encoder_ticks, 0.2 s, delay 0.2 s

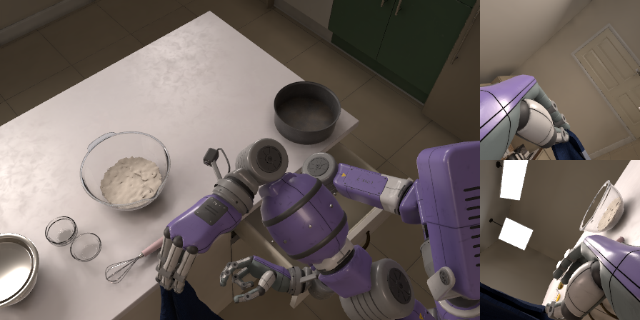R joints 98 37 -94 129 -33 -91 -172, 542 -26 1059, 75 64 17, 65 -76 0, 34, tips 15 22 124, 24 71 125, 6 71 125, -10 40 67. L joints 158 -21 -91 15 -151 100 -119, 630 75 1400, 40 58 -71, -41 -58 -71, 0, tips 13 -40 125, 20 -49 125, 3 -50 126, -12 -47 122. Torso joints 375. Camera 510 310 2047, 3 -57 -82, -100 -5 0
3159,2467,979,3518,1671,1014,89,34,15,22,124,24,71,125,6,71,125,-10,40,67,3850,1811,1007,2214,334,3184,692,0,13,-40,125,20,-49,125,3,-50,126,-12,-47,122,375

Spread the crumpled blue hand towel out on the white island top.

3221,2299,961,3369,1738,875,90,23,15,27,124,24,66,125,6,66,125,-10,40,66,3859,1806,940,2207,403,3178,698,0,18,-68,112,19,-33,118,5,-41,121,-12,-48,122,375
